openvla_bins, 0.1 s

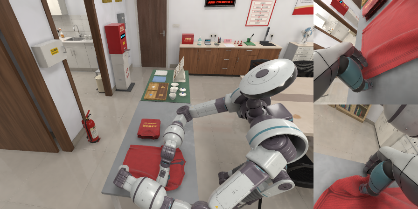R 46 555 1069, 5 81 58, -49 53 -70, 44, tips 21 26 153, 30 90 155, 6 91 154. L -237 521 1129, -23 79 57, 14 61 -78, 47, tips 21 -24 153, 30 -92 155, 5 -92 154. Base. Camera 1075, -2 -83 -55

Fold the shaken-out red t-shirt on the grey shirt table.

128 128 128 128 128 128 89 128 129 129 128 126 128 128 126 128 128 128 128 128 128 128 95 128 128 128 128 130 128 128 130 128 128 128 128
